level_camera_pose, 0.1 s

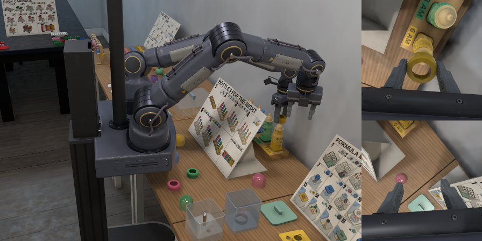R 441 629 1250, 8 96 28, 97 0 -26, 62. L 447 770 1491, 0 100 0, 74 0 68, 48. Base. Camera 954, 1 47 88, 100 -3 0
R610657563508596528597500474062 L612692623500600500574500568048 B500500500

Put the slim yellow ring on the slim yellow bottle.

L612694623500600500574500568040
